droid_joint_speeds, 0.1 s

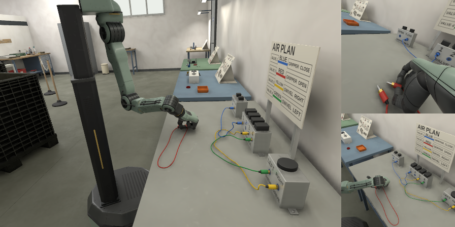R joints 63 7 99 41 -98 -44, 399 -293 800, 2 34 -94, 100 -7 -1, 0, tips 22 41 128, 27 68 130, 8 53 79, -14 49 70. Torso joints 638. Base. Camera -54 -1266 1343, 32 87 -38, 93 -36 -5

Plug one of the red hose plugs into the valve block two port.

[0.00, -0.02, 0.27, -0.04, 0.04, 0.42, 1.00, 0.002, 0.012, -0.013, 0.000, -0.011, -0.014, 0.000, 0.005, -0.009, 0.000, 0.000, 0.000, 0.000, 0.000, 0.000, 0.00]
